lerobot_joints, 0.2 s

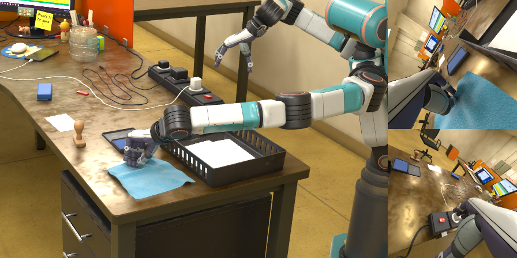R joints 127 14 -82 102 -105 97 -93, 546 81 171, 0 0 -100, 100 0 0, 93, tips 15 -10 122, 21 103 119, 4 105 123, -13 105 119, -28 101 98. L joints -64 119 67 40 144 -54 -82, 703 578 14, 29 12 -95, -76 63 -15, 0, tips 15 -48 121, 21 -61 123, 4 -49 123, -12 -49 119, -28 -52 107. Torso joints 144. Camera 164 2120 858, 22 -89 -41, -96 -26 5
{"right_j1.pos": 127.2, "right_j2.pos": 13.6, "right_j3.pos": -82.1, "right_j4.pos": 102.2, "right_j5.pos": -104.6, "right_j6.pos": 97.1, "right_j7.pos": -93.5, "right_grip.pos": 100, "right_thumb_x.pos": 14.8, "right_thumb_y.pos": -9.7, "right_thumb_z.pos": 122.0, "right_index_x.pos": 21.3, "right_index_y.pos": 103.4, "right_index_z.pos": 119.1, "right_middle_x.pos": 3.9, "right_middle_y.pos": 105.1, "right_middle_z.pos": 122.9, "right_ring_x.pos": -12.6, "right_ring_y.pos": 105.4, "right_ring_z.pos": 119.5, "right_little_x.pos": -28.4, "right_little_y.pos": 101.5, "right_little_z.pos": 98.4, "left_j1.pos": -63.6, "left_j2.pos": 119.1, "left_j3.pos": 67.3, "left_j4.pos": 39.9, "left_j5.pos": 144.3, "left_j6.pos": -53.8, "left_j7.pos": -81.8, "left_grip.pos": 0, "left_thumb_x.pos": 14.9, "left_thumb_y.pos": -47.7, "left_thumb_z.pos": 120.5, "left_index_x.pos": 21.4, "left_index_y.pos": -61.2, "left_index_z.pos": 122.5, "left_middle_x.pos": 4.0, "left_middle_y.pos": -49.3, "left_middle_z.pos": 123.4, "left_ring_x.pos": -12.4, "left_ring_y.pos": -49.4, "left_ring_z.pos": 119.2, "left_little_x.pos": -27.7, "left_little_y.pos": -51.7, "left_little_z.pos": 106.6, "t1.pos": 143.6}

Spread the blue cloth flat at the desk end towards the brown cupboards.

{"right_j1.pos": 127.2, "right_j2.pos": 13.5, "right_j3.pos": -82.1, "right_j4.pos": 102.1, "right_j5.pos": -104.6, "right_j6.pos": 97.1, "right_j7.pos": -93.5, "right_grip.pos": 100, "right_thumb_x.pos": 14.8, "right_thumb_y.pos": -9.7, "right_thumb_z.pos": 122.0, "right_index_x.pos": 21.3, "right_index_y.pos": 103.4, "right_index_z.pos": 119.1, "right_middle_x.pos": 3.9, "right_middle_y.pos": 105.1, "right_middle_z.pos": 122.9, "right_ring_x.pos": -12.6, "right_ring_y.pos": 105.3, "right_ring_z.pos": 119.5, "right_little_x.pos": -28.4, "right_little_y.pos": 101.5, "right_little_z.pos": 98.4, "left_j1.pos": -66.4, "left_j2.pos": 117.1, "left_j3.pos": 70.5, "left_j4.pos": 40.7, "left_j5.pos": 148.6, "left_j6.pos": -52.5, "left_j7.pos": -85.3, "left_grip.pos": 0, "left_thumb_x.pos": 16.6, "left_thumb_y.pos": -59.6, "left_thumb_z.pos": 114.7, "left_index_x.pos": 20.8, "left_index_y.pos": -53.6, "left_index_z.pos": 121.0, "left_middle_x.pos": 4.6, "left_middle_y.pos": -43.4, "left_middle_z.pos": 120.6, "left_ring_x.pos": -12.4, "left_ring_y.pos": -49.9, "left_ring_z.pos": 119.2, "left_little_x.pos": -27.5, "left_little_y.pos": -51.9, "left_little_z.pos": 106.5, "t1.pos": 143.3}
